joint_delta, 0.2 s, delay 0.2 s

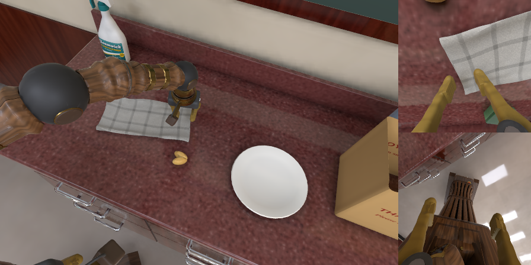R joints 154 2 58 113 -29 -57 71, 299 19 1143, 0 -1 -100, 0 -100 1, 100. L joints 107 8 -18 50 11 -51 41, 620 418 929, 8 14 -99, -86 51 0, 36. Torso joints 443. Camera 443 -20 1574, 25 47 -85, 92 -39 6

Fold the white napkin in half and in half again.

L501500500505500502500500
